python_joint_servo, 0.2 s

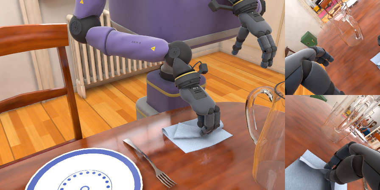R joints -7 22 -28 107 -15 -56 47, 380 -213 30, 9 -1 -100, 99 -10 9, 0, tips 16 32 107, 26 43 108, 7 43 108. L joints 18 -1 -60 111 -19 -101 54, 348 -35 177, 0 0 -100, -100 0 0, 83, tips 17 11 104, 26 -92 107, 7 -92 107. Torso joints 444. Camera 787 -657 452, -74 47 -48, 54 84 -2
right.servo_j([-0.116, 0.389, -0.486, 1.862, -0.261, -0.978, 0.825])
right.gripper.move(0.000)
right.move_thumb(0.016, 0.032, 0.107)
right.move_index(0.026, 0.043, 0.108)
right.move_middle(0.007, 0.043, 0.108)
left.servo_j([0.322, -0.023, -1.046, 1.941, -0.334, -1.759, 0.947])
left.gripper.move(0.083)
left.move_thumb(0.017, 0.011, 0.104)
left.move_index(0.026, -0.092, 0.107)
left.move_middle(0.007, -0.092, 0.107)
torso.move(0.444)

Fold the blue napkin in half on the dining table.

right.servo_j([-0.017, 0.394, -0.490, 1.827, -0.054, -1.130, 0.730])
right.move_thumb(0.017, 0.039, 0.105)
right.move_index(0.026, 0.038, 0.106)
right.move_middle(0.007, 0.039, 0.106)
